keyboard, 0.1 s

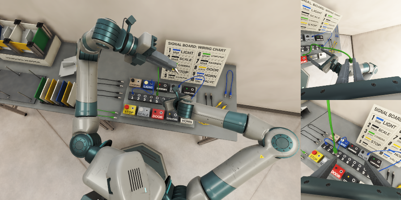R 111 903 356, -16 82 55, 96 0 28, 100. L 78 549 342, 81 58 -6, 58 -81 -6, 13. Base. Camera 1157, 0 94 35, 100 0 0

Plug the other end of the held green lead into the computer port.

L> d6 i1 e1 l1 x12
